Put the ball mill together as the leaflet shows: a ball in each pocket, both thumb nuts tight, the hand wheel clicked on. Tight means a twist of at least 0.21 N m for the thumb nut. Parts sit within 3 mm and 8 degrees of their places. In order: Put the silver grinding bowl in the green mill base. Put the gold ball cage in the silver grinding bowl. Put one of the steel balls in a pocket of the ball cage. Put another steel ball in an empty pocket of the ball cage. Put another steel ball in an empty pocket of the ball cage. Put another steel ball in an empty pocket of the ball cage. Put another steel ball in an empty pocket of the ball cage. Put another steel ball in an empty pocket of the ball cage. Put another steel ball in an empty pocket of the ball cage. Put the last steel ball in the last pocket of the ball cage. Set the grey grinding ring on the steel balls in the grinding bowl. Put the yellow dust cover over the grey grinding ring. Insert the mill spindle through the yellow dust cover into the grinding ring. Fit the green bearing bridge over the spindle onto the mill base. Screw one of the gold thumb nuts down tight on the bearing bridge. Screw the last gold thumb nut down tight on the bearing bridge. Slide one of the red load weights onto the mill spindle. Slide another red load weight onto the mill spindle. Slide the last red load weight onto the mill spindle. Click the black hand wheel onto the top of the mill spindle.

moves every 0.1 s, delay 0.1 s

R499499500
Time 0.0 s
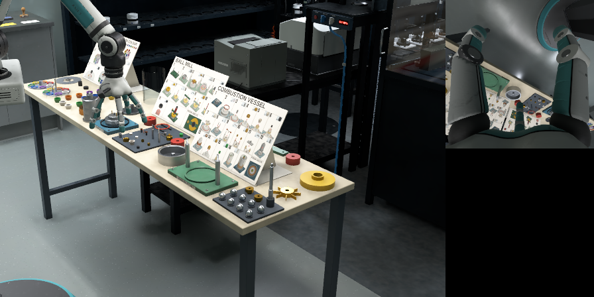C523 R415671717500600500467500594158t500410647i585472647m553573647r447573647l415472647e343539737

B502498501
B506492505
B513485510
B520478514
B525471519
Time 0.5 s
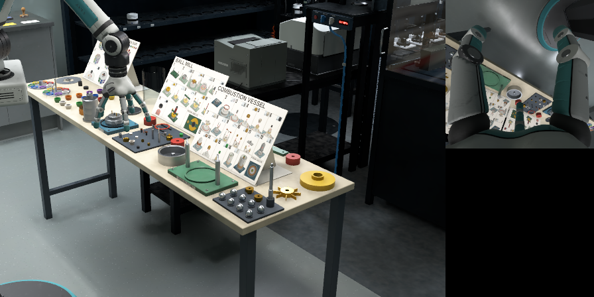C523 R420670717500600500465500594158t500410647i585472647m553573647r447573647l415472647e347539735

B530465523
B535460526
R500500499 B539456528
B542453531
B544451533
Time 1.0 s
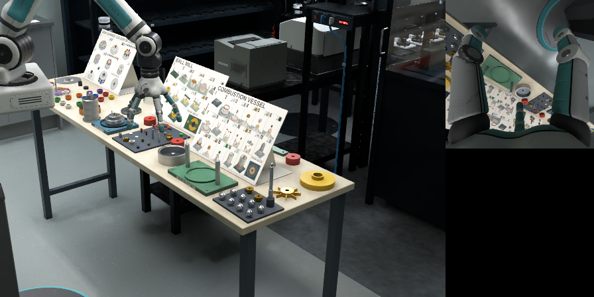C523 R448670716500600500456500590158t500410647i585472647m553573647r447573647l415472647e371539728

B545450533
B544450533
B543451532
B541454530
B538457528
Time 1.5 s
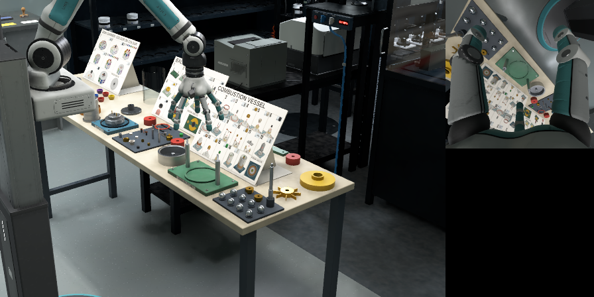C523 R483671719500600500445500583158t500410647i585472647m553573647r447573647l415472647e405539722

B534461526
B530467522
B524473518
B518479513
B511486509
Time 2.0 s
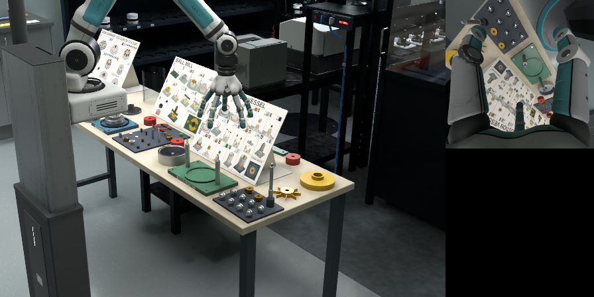C523 R507671725500600500438500578158t500410647i585472647m553573647r447573647l415472647e430539720

B505494504
hold
hold
hold
hold
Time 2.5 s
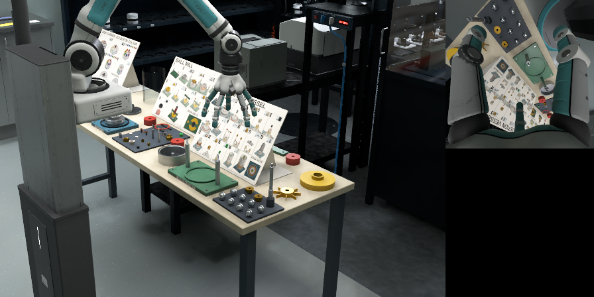C523 R509670725500600500437500578158t500410647i585472647m553573647r447573647l415472647e434539720

hold
hold
hold
R493494506t500501500i499500500m499499500r501499500l501500500
R487490515500501500500t500504500i496501500m497496500r503496500l504501500
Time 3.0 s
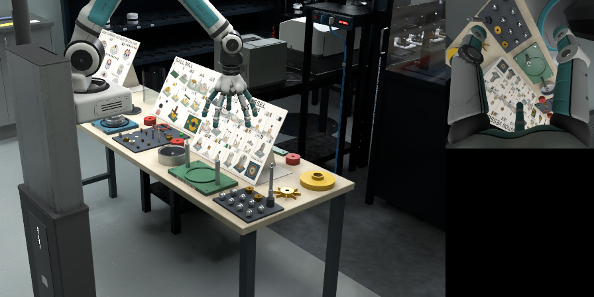C523 R509670726500600500437500578158t500410647i585472647m553573647r447573647l415472647e435539720

R479494527500502500500t500508500i493502500m496494500r504494500l507502500
R471502536500503500500t500510500i491503500m495492500r505492500l509503500
R469506540500503500500i496502500m498497500r502497500l504502500
R468509540500504500500t500508502i486505503m491488503r509488503l514505503
R468511540501504500500t500496500i500500499m500500499r500500499l500500499
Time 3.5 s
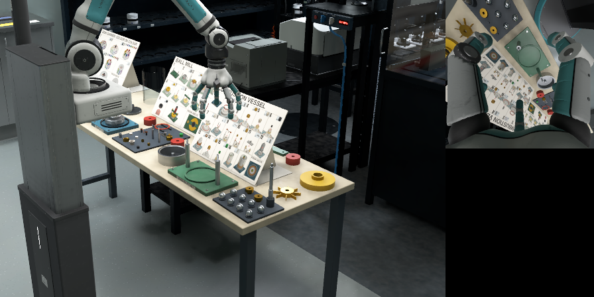C523 R496670744500600499441501581143t500422647i576475647m547564647r453564647l424475647e427536725

R468512540501504500500t500498499i498500499m499499499r501499499l502500499
R469513540501505500500t500500498i502499498m501502498r499502498l498499498
R469513540501505500500t500504500
R469514539501505501500t500517502i477508501m486480501r514480501l523508501
R469515539501505501500t500502500i500501500m500499500r500500499l500501500
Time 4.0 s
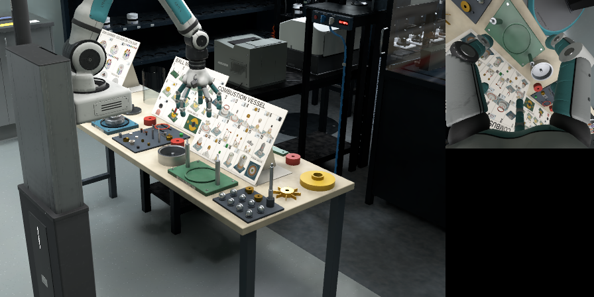C523 R479678767501600499449501586136t500423647i572476647m544561647r456561647l428476647e423535734

R470517538501505500500i504499499m503504499r497504499l496499499
R471520537501505500500
R472525535501505501500i505498499m503505499l495498499
R474530533501505501500t500499500
R478536529501504500500
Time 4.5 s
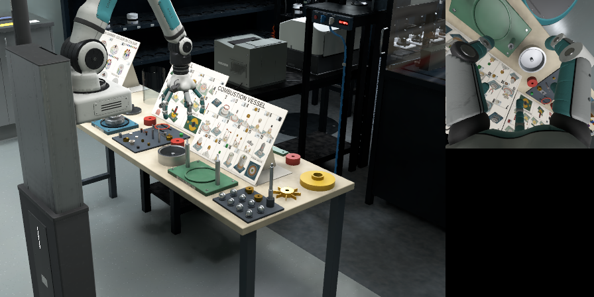C523 R463690788500600499457501590135t500425647i572477646m544561646r455561646l428477646e424540748

R481540525501504500500
R484544520501504500500
R488547514501504500500
R492549509501503500500
R496547505501502500500
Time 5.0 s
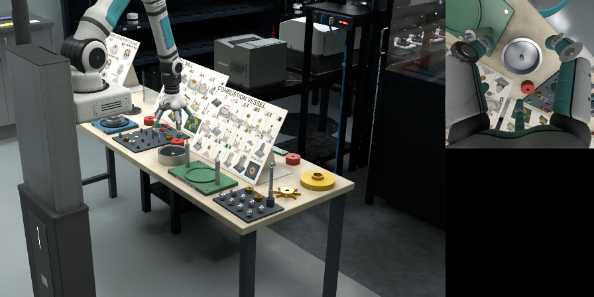C523 R454714800500600499465501594136t500424647i572477647m544561647r455562646l428477647e430555768

R498537501501502500500
R499525499
R500512498
R500503498
hold
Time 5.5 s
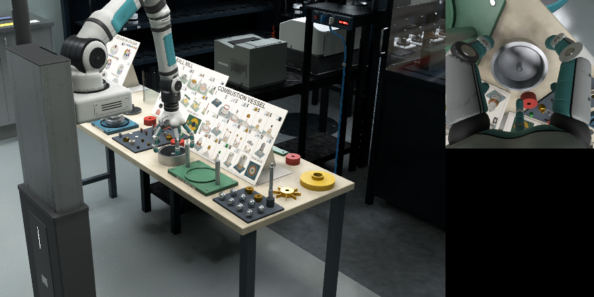C523 R453729801500600500467500594136t500424647i572477647m544561647r455562646l428477647e436569778

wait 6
R500499498
hold
hold
hold
R500508498t500505500i496501500m498497500r503496500l504501500
R500518498t500508500i493502500m496494500r505494500l507502500
R500520499t500511500i490503500m494492500r506491500l510503500
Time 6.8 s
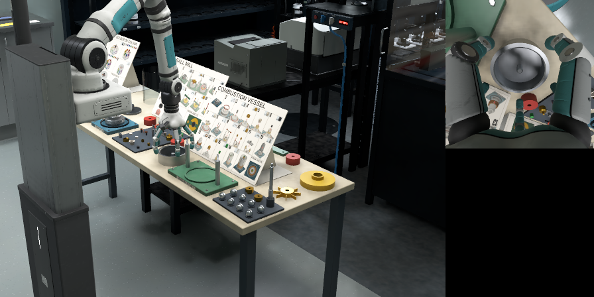C523 R453732801500600500467500594132t500427647i570477646m544560646r456560646l430477646e437570778

R500515499t500509500i490503500m493491500r507491500l510503500
R500508499t500506500i495502500m497496500r504495500l505502500
Rt500493500i499501500m499499500r501498500l501501500
Rt500509501i478507499m486481499r514481499l522507499
Rt500526497i457514491m474463491r527463491l543514491
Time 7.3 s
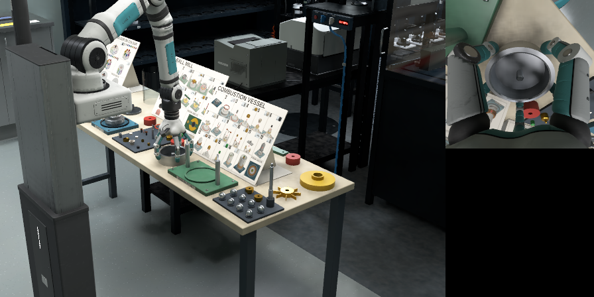C523 R453738801500600500467500594118t500432647i563479646m539554646r461554646l437480646e439576781

Rt500539493i444519481m465452481r535452481l556518481
Rt500537492l555519480
R500498498t500535493i447519482m467456482r533455482l553518482
R500490498t500532494i450518484m468458484r531457484l550517484
R500478498t500530495i453517486m470460486r530459486l548516486
R501461498t500528496i454517488m471462488r529461488l546516488
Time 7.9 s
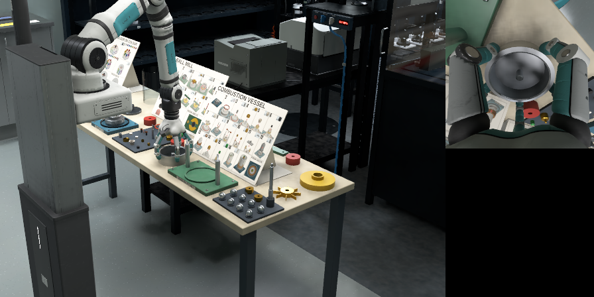C523 R453737801500600500467500594112t500436647i561479647m538552647r462552646l439480647e439575781

R501443498t500527496i455515488m472462488r528462488l545515488
R502438496i456515489m473463489r528463489l544515489
R504441494r527463489
R507445490t500526496i457515489l543515489
R510446487
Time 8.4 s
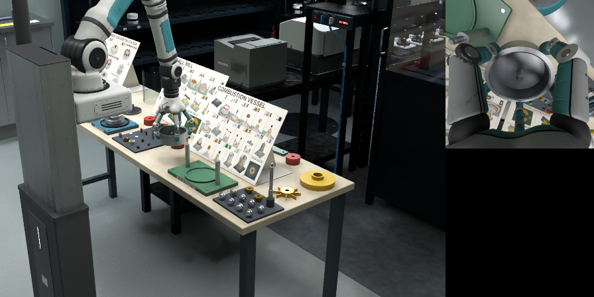C523 R454712799500600500467500594112t500436647i561479647m538552647r462552646l439479647e431555768

R514450481t500526497m473464490r527464490
R518455476
R523464469
R526473464
R529486460
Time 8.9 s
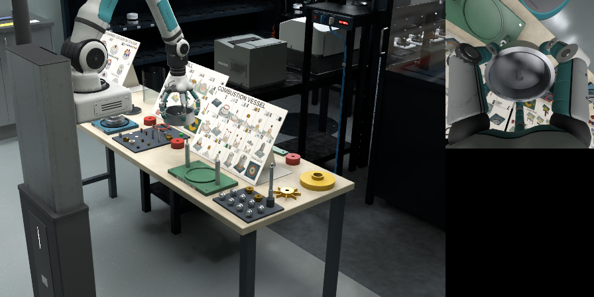C523 R463689788500600500467500594112t500435647i561479647m538552647r462552646l439479647e424540749

R530497459
R528509461
R526519465
R521530471
R516537478
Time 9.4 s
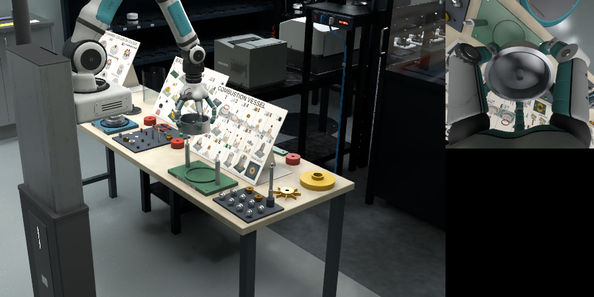C523 R478692767499600500467499594112t500435647i561479647m538552647r462552646l439479647e433542741

R511542484
R507544489
R504544494
R501541497
R499531499
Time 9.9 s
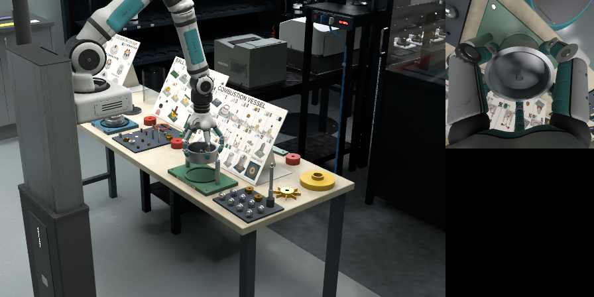C523 R484718759499600500467500594112t500435647i561479647m538551647r462551646l439479647e454559745

R499519499
R499506500
R499498499
hold
hold
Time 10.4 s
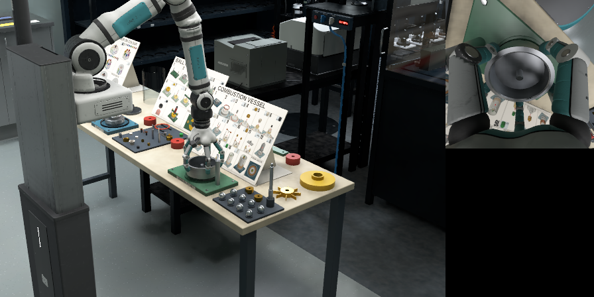C523 R484730759500600500467500594112t500435647i561479647m538551647r462551646l439479647e460569748

R499494500
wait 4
R498495501
R498496501501500499500
R499498500
R499499499500500500500
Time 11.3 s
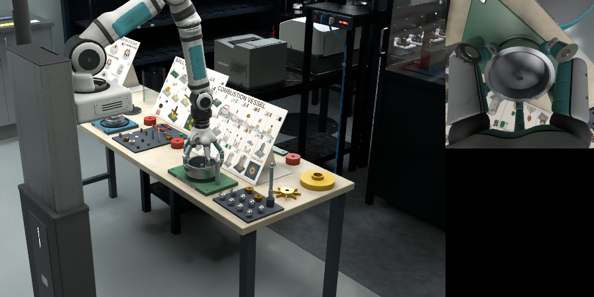C523 R484730759501600500467500594112t500435647i561479647m538551647r462551646l439479647e460569748

R500500500
R500500500
R500499499
R499498499
Rt500526497i458515490m474465490l542515490
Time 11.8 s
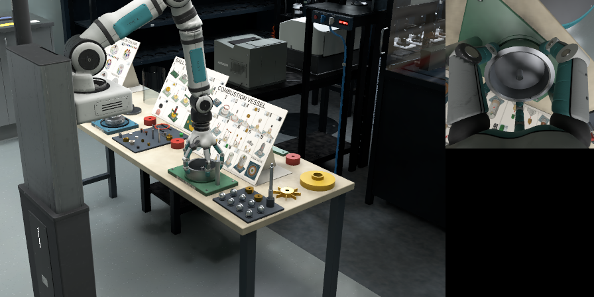C523 R484733759501600501467500594112t500435647i561479647m538551647r462551646l439479647e462571749

hold
hold
R499500499t500520498i468512497m476468493r521471496l532511497
Rt500511502i485507501m486482500r514482500l515506501
Rt500494503i520495501m498499504r502498504l480495501
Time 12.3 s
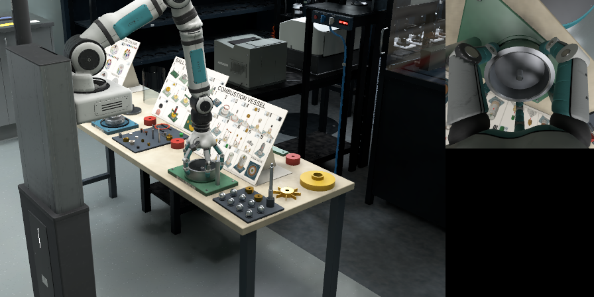C523 R484733759500600500467500594113t500435647i561478647m538551647r462551647l439479647e462572749

Rt500481501i542488490m510515502r490515502l458488490
Rt500478498i547486482m514521498r486521498l452486482
Rt500483497i532490482m513518497r487518497
Rr493510497l484495488
Rt500498500i507498494
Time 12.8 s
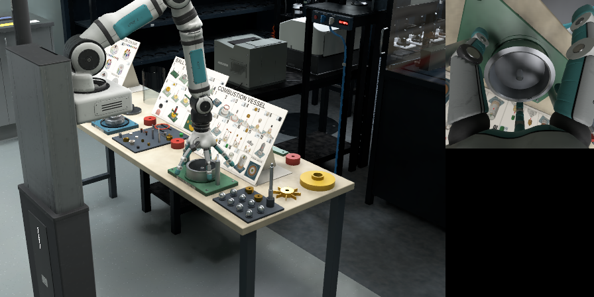C523 R484734759500600500467500594158t500412647i608465633m552571647r449571647l392465633e462572749

Rt500499500
R499494499t500509500m498497500r502497500
R499485499t500512500m496494500r504494500
R501472498500501500500t500511500m494493500r506492500
R504460495500504500500t500508499m494492499r506492499
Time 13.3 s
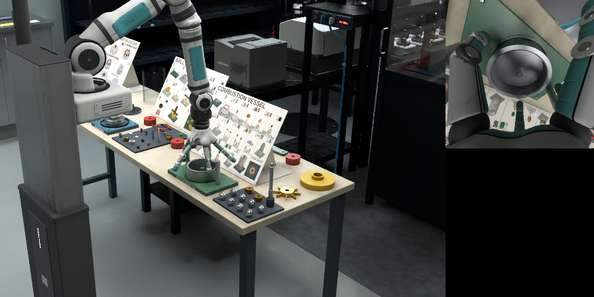C523 R484729759501600500467500594149t500420647i612463629m550568647r451568647l387464629e461569748

R509457488500507500500t500505499m494492499r506492499
R517460480500509500500t500504500m494492500r506492500
R526467473500510501500t500504500m494492500r506492500
R533475470500511501500t500506500m494491500r506491500
R537482469500512500500t500507500m493490500r507491500
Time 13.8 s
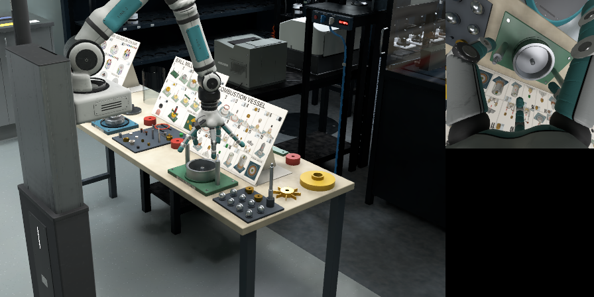C523 R493709750500600501482499598123t500429647i612463629m540555647r460555647l387464629e452554738

R539487470500513500500t500507500m493490500r507490500
R542491472500514500500t500507500m493491500r507490500
R544495475499514500500t500508500m493491500r507490500
R546498479499514500500t500508500m494492500r503495500
R547500482500515500500t500508500m497496500r503496500
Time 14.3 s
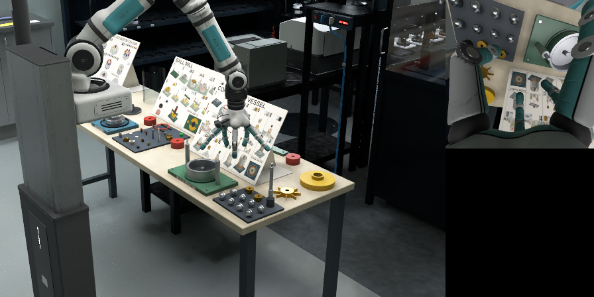C523 R517704735500600500508500600092t500440647i612463629m530542647r470541647l387464629e457557727

R547503486500515499500t500508500m498497500r502497500
R548506489499514499500r502497500
R548510493499513499500t500505500
R546515497500513499500t500505500r501499500
R542523499500512499500t500506499i500500501m497496499r503496499l501500501
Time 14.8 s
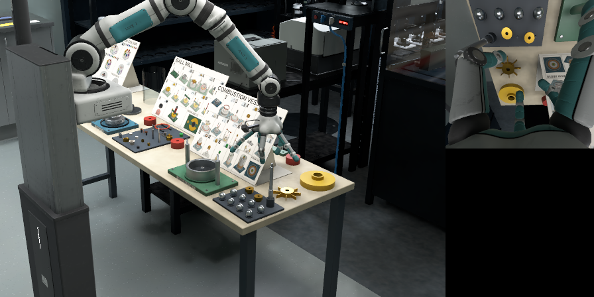C523 R544708728500600500534500594079t500451647i612463629m527538647r472537647l387464629e469572723

R538530501500511499500t500501500i501500500m500499500r501500500l501500500
R529537502500510499500t500501500
R519542502500509499500l499499499
R510539501500506499500r499501500l498499498
R503529501500503499500m500501500
